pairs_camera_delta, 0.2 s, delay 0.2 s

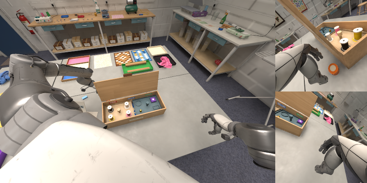R 426 216 561, -1 66 75, 1 -75 66, 51, tips 13 17 134, 25 85 135, 6 85 135, -11 43 71. L -314 36 879, 8 68 73, -99 12 0, 65, tips 12 -10 134, 26 -92 135, 7 -92 135, -11 -43 72. Base. Head 30 53. Camera 828, 0 -60 -80

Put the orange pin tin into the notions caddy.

R: position x=+0 y=+0 z=+0 grip=-1 thumb thumb_x=+0 thumb_y=+0 thumb_z=+0 index index_x=+0 index_y=+0 index_z=+0 ring ring_x=+0 ring_y=+0 ring_z=+0 | L: position x=+12 y=+29 z=+11 rotation rx=+0.1 ry=+0.1 rz=+0.0 grip=+1 thumb thumb_x=+0 thumb_y=+0 thumb_z=+0 index index_x=+0 index_y=+0 index_z=+0 middle middle_x=+0 middle_y=+1 middle_z=+0 ring ring_x=+0 ring_y=+0 ring_z=+0 | base forward=+0 left=+0 turn_left=+0.0
